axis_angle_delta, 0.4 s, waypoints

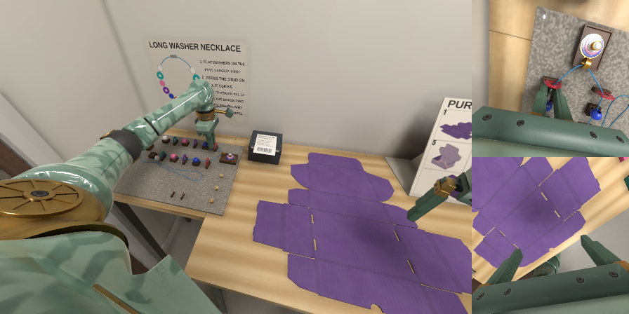R 467 -162 176, 0 0 -100, 0 -100 0, 110. L 522 470 26, 3 -6 -100, -91 -42 0, 13. Base. Head 38 42. Camera 147 52 453, 58 46 -67, 62 -79 0

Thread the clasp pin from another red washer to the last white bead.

right position: 0.0 0.0 0.0
left position: 0.2 -0.3 -0.2; rotation: 0.69 -0.66 0.30 0.1; gripper: 0.0
base: 0.0 0.0 0.0
